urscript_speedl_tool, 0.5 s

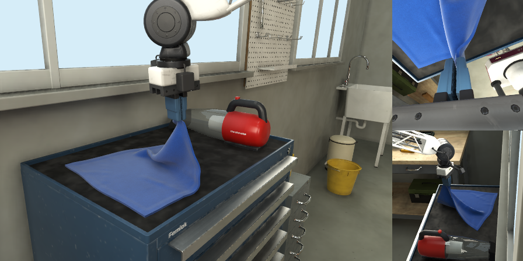R -38 145 627, 6 100 6, 77 -9 63, 3. Camera 1267, 1 28 96, 100 -3 0

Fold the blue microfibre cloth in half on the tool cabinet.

speedl(in_tool([-0.046, -0.120, 0.034, -0.31, 0.12, -0.62]), a=5)
rq_move(254)
